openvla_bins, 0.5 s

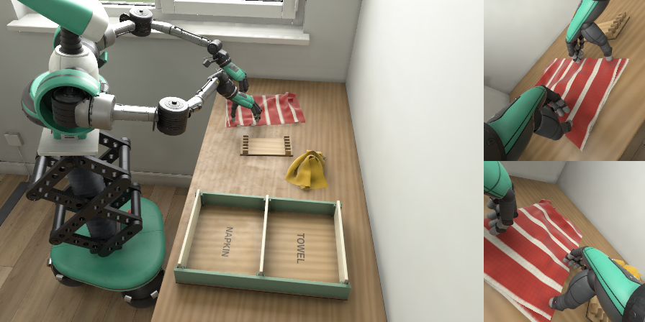R 12 -181 1642, 0 75 66, 98 -12 13, 78, tips 15 0 125, 21 93 125, 4 93 126, -13 94 122, -27 93 108. L -25 -296 1767, 2 76 65, -89 -29 36, 15, tips 15 -32 124, 21 -62 125, 4 -63 125, -13 -62 122, -28 -65 110. Base. Camera 975, 0 -75 -66

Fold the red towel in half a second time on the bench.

128 130 132 128 130 132 209 128 128 128 128 128 128 128 128 128 128 128 128 128 128 128 129 131 130 128 127 129 37 127 131 129 128 128 128 128 129 128 128 128 128 128 129 128 128 128 128
